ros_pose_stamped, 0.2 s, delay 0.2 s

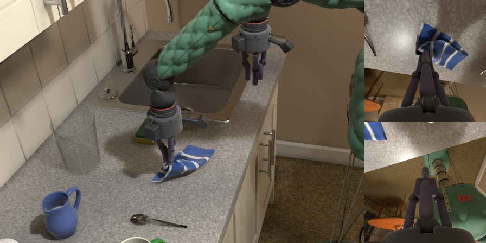R 436 109 184, 0 0 -100, 28 -96 0, 26. L 602 372 72, 0 0 -100, 69 -72 0, 4. Camera 203 1252 831, 31 -77 -56, -94 -32 -8
right_pose: {position: {x: 0.4359, y: 0.1094, z: 0.1838}, orientation: {x: -0.990, y: -0.144, z: 0.001, w: 0.001}}
right_gripper: {position: 0.0255}
left_pose: {position: {x: 0.6022, y: 0.3716, z: 0.0716}, orientation: {x: -0.927, y: -0.375, z: 0.000, w: 0.001}}
left_gripper: {position: 0.0044}

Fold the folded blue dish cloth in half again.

left_gripper: {position: 0.0010}
